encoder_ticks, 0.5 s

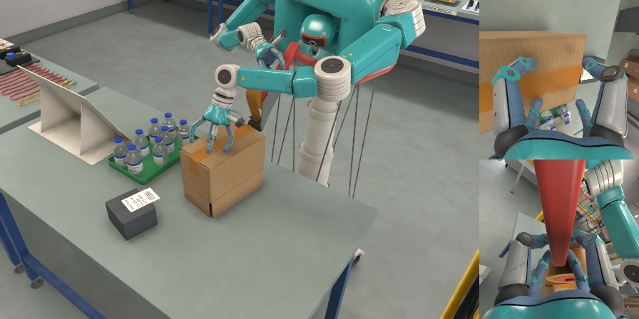R joints 25 34 -48 137 53 -43 85, 277 30 363, 13 95 -27, 99 -14 0, 27, tips 0 -20 122, 20 0 122, 0 21 122, -21 0 122. L joints 71 19 -71 67 51 -76 -63, 589 68 230, 40 5 -92, 54 79 28, 89, tips 0 52 123, 51 0 123, 0 -51 123, -51 0 123. Torso joints 644. Base. Camera 1155 938 969, -49 -62 -61, -79 61 1
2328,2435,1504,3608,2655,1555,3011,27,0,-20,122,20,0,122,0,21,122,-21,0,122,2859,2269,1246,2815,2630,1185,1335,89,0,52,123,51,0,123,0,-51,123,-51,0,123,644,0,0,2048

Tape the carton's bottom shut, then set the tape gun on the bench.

2276,2453,1456,3600,2586,1641,2903,12,-1,4,107,-15,6,97,-3,-21,82,20,5,85,2850,2266,1239,2812,2621,1196,1342,92,0,52,123,57,0,123,0,-54,123,-52,0,123,644,0,0,2048
